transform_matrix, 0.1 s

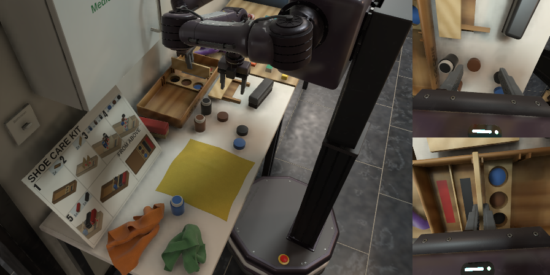R 578 -137 842, -12 -1 -99, -10 100 0, 7. L 328 -39 892, 0 0 -100, -99 -14 0, 68. Base. Camera -113 927 1781, 34 -58 -74, -87 -50 0
right matrix: -0.987 -0.098 -0.123 0.578 -0.097 0.995 -0.013 -0.137 0.124 -0.001 -0.992 0.842; gripper: 0.007
left matrix: 0.140 -0.990 0.000 0.328 -0.990 -0.140 0.004 -0.039 -0.004 -0.001 -1.000 0.892; gripper: 0.068
base: 0.000 0.000 0.000

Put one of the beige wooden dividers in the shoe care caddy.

right matrix: -0.986 -0.098 -0.131 0.579 -0.097 0.995 -0.017 -0.136 0.132 -0.004 -0.991 0.838; gripper: 0.004
